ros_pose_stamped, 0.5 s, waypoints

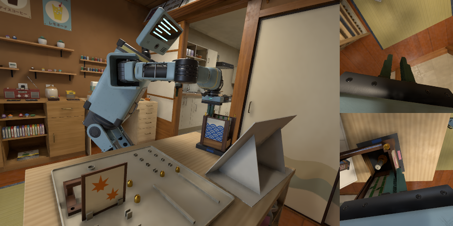R 542 -198 183, 0 -1 -100, -78 62 0, 4. L 380 434 239, 0 0 -100, -1 100 0, 20. Base. Camera 265 -1092 360, 4 98 -19, 100 -2 9
right_pose: {position: {x: 0.5417, y: -0.1979, z: 0.1833}, orientation: {x: 0.435, y: -0.901, z: 0.002, w: 0.003}}
right_gripper: {position: 0.0039}
left_pose: {position: {x: 0.3799, y: 0.4335, z: 0.2393}, orientation: {x: 0.004, y: -1.000, z: -0.001, w: 0.000}}
left_gripper: {position: 0.0199}
base: {forward: 0.0000, left: 0.0000, turn_left: 0.000}

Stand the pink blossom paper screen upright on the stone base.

right_pose: {position: {x: 0.5413, y: -0.1975, z: 0.1812}, orientation: {x: 0.435, y: -0.900, z: 0.003, w: 0.003}}
right_gripper: {position: 0.0000}
left_pose: {position: {x: 0.3799, y: 0.4336, z: 0.2393}, orientation: {x: 0.004, y: -1.000, z: -0.001, w: 0.000}}
base: {forward: -0.0001, left: 0.0000, turn_left: 0.000}
